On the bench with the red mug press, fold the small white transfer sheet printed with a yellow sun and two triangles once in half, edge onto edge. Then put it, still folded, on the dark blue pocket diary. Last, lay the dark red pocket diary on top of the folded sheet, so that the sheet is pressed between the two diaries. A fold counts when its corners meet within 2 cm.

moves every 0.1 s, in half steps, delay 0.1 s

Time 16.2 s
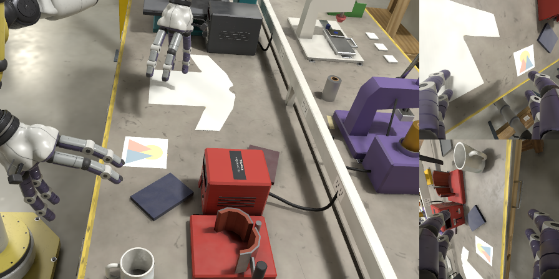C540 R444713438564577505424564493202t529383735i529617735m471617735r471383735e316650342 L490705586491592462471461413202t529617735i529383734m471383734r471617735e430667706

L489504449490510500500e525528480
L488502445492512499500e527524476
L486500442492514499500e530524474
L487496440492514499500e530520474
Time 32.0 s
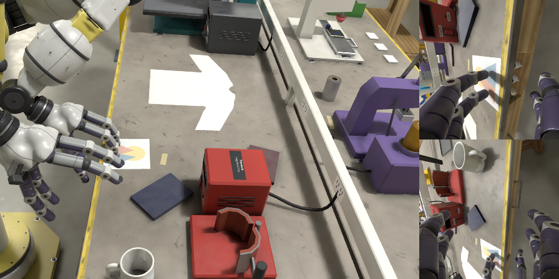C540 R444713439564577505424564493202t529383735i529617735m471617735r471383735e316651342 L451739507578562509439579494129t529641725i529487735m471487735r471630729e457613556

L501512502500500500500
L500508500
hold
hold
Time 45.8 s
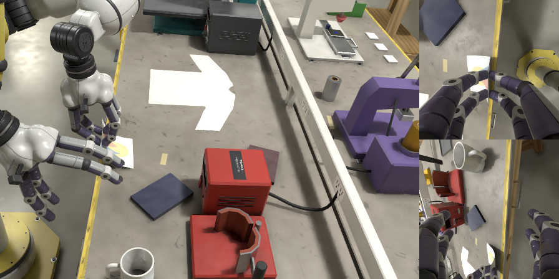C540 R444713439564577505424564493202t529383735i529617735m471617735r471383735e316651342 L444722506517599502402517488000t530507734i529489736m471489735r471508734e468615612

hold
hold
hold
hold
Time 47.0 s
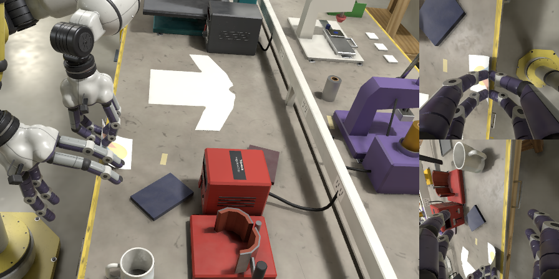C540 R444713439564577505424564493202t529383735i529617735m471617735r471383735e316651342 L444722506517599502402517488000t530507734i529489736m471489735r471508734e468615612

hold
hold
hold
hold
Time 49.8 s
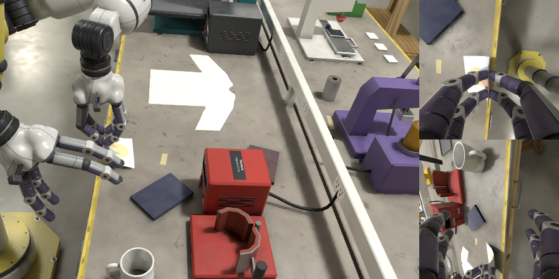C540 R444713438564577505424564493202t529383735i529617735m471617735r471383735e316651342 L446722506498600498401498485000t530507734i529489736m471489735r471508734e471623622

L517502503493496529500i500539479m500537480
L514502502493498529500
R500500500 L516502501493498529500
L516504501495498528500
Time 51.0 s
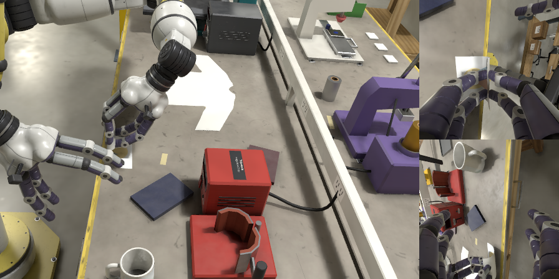C540 R444713439564577505424564493202t529383735i529617735m471617735r471383735e316651342 L452723507442580487421440488000t530506733i529488736m471489736r471507733e476648633

Re498494501 L522512504497500527500
L520512503498500521500
L518512505499498516500
L517512503500500510500
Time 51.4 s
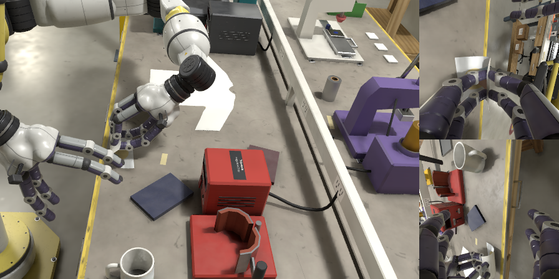C540 R444713439564577505424564493202t529383735i529617735m471617735r471383735e316650343 L457724508428567485434426489000t530506733i529488736m471488736r471507733e477656631

L513510501501500504500
L509506499500500503500
L503504500
hold
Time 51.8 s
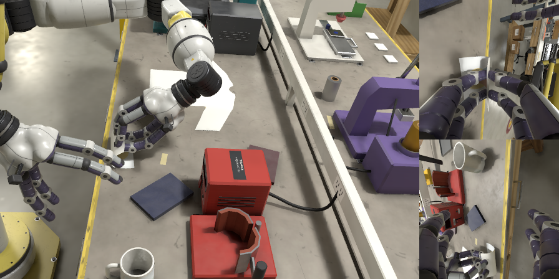C540 R444713438564577505424564493202t529383735i529617735m471617735r471383735e316650343 L459726508426565484436424490000t530506733i529488736m471488736r471507733e478658630

hold
hold
hold
hold
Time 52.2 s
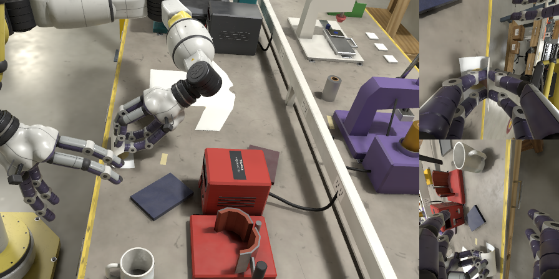C540 R444713438564577505424564493202t529383735i529617735m471617735r471383735e316650343 L459726508426565484435424490000t530506733i529488736m471488736r471507733e478658630

hold
hold
hold
hold
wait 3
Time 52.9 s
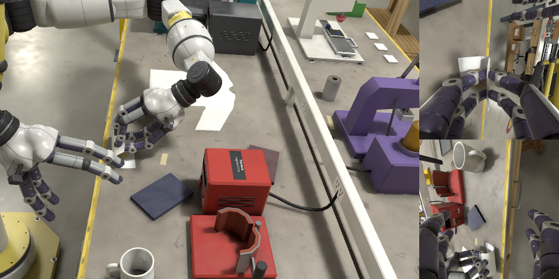C540 R444713439564577505424564493202t529383735i529617735m471617735r471383735e316650343 L459726508426565484435424490000t530506733i529488736m471488736r471507733e478658630

hold
hold
hold
hold
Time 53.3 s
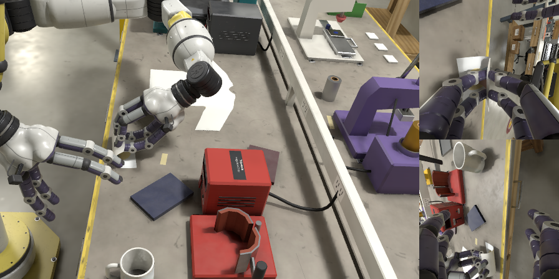C540 R444713439564577505424564493202t529383735i529617735m471617735r471383735e316650343 L459726508426565484435424490000t530506733i529488736m471488736r471507733e478658630

hold
hold
hold
hold
hold
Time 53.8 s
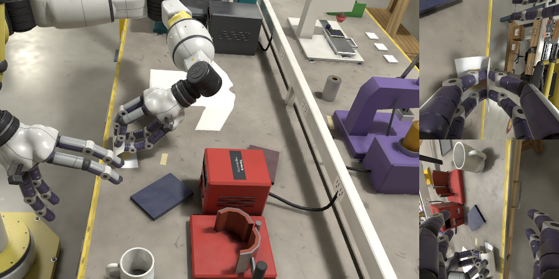C540 R444713439564577505424564493202t529383735i529617735m471617735r471383735e316650343 L459726508426565484435424490000t530506733i529488736m471488736r471507733e478658630

hold
hold
hold
hold
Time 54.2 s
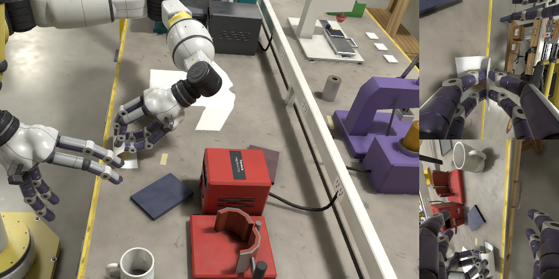C540 R444713439564577505424564493202t529383735i529617735m471617735r471383735e316650343 L459726508426565484435424490000t530506733i529488736m471488736r471507733e478658630

hold
hold
hold
hold
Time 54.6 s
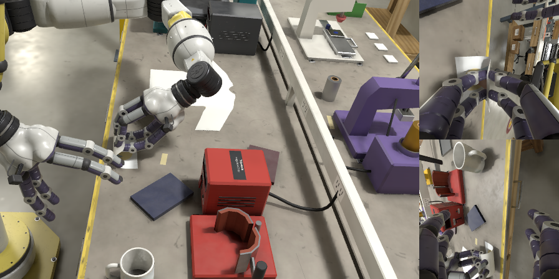C540 R444713439564577505424564493202t529383735i529617735m471617735r471383735e316650343 L459726508426565484435424490000t530506733i529488736m471488736r471507733e478658630

hold
hold
hold
hold
hold
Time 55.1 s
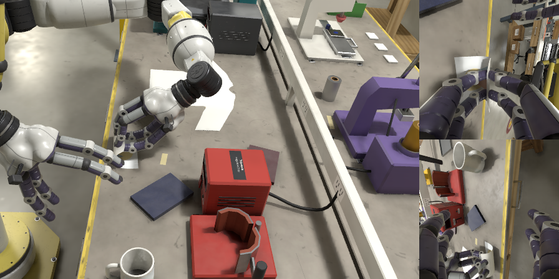C540 R444713439564577505424564493202t529383735i529617735m471617735r471383735e316650343 L459726508426565484435424490000t530506733i529488736m471488736r471507733e478658630

hold
hold
hold
hold
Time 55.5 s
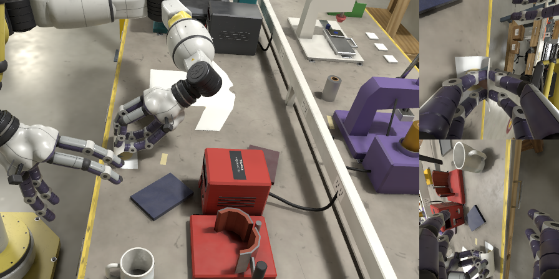C540 R444713439564577505424564493202t529383735i529617735m471617735r471383735e316650343 L459726508426565484435424490000t530506733i529488736m471488736r471507733e478658630

hold
hold
hold
hold
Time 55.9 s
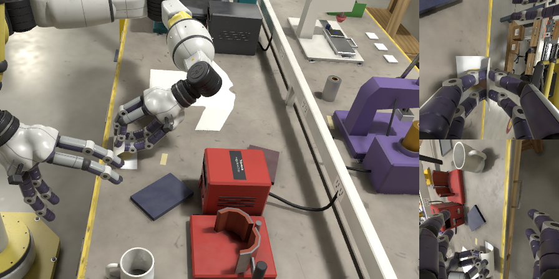C540 R444713439564577505424564493202t529383735i529617735m471617735r471383735e316650343 L459726508426565484435424490000t530506733i529488736m471488736r471507733e478658630

hold
hold
hold
hold
hold
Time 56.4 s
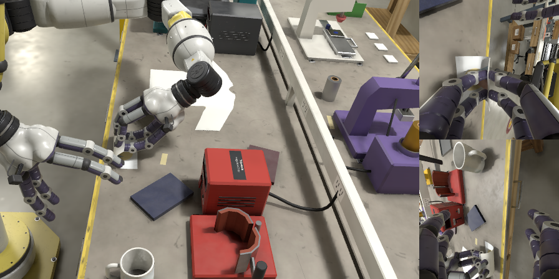C540 R444713439564577505424564493202t529383735i529617735m471617735r471383735e316650343 L459726508426565484435424490000t530506733i529488736m471488736r471507733e478658630

hold
hold
hold
hold
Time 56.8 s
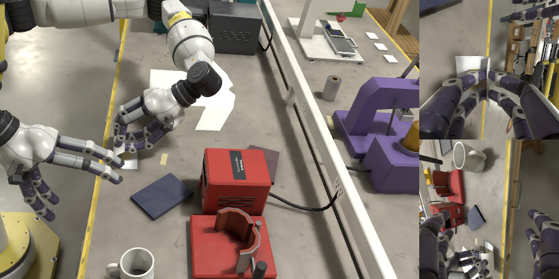C540 R444713439564577505424564493202t529383735i529617735m471617735r471383735e316650343 L459726508426565484435424490000t530506733i529488736m471488736r471507733e478658630

hold
hold
hold
hold
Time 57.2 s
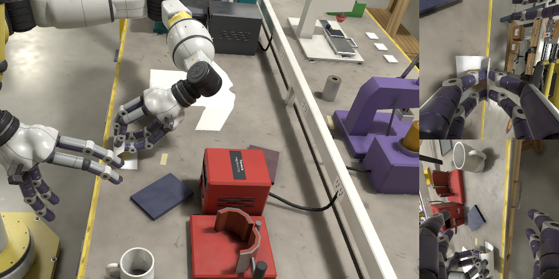C540 R444713439564577505424564493202t529383735i529617735m471617735r471383735e316650343 L459726508426565484435424490000t530506733i529488736m471488736r471507733e478658630

hold
hold
hold
hold
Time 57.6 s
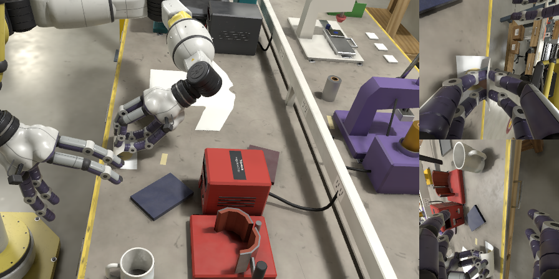C540 R444713439564577505424564493202t529383735i529617735m471617735r471383735e316650343 L459726508426565484435424490000t530506733i529488736m471488736r471507733e478658630

hold
hold
hold
hold
hold
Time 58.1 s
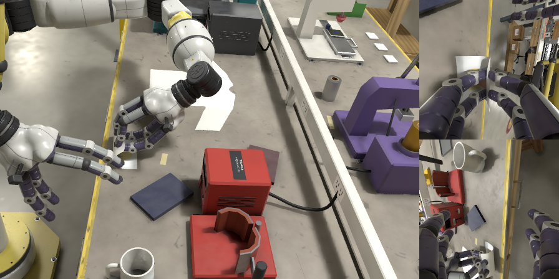C540 R444713439564577505424564493202t529383735i529617735m471617735r471383735e316650343 L459726508426565484436424490000t530506733i529488736m471488736r471507733e478658630

hold
hold
hold
hold
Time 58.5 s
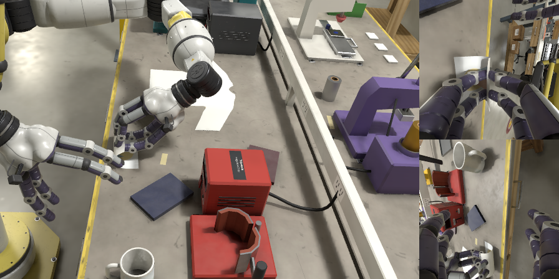C540 R444713439564577505424564493202t529383735i529617735m471617735r471383735e316650343 L459726508426565484436424490000t530506733i529488736m471488736r471507733e478658630

hold
hold
hold
hold
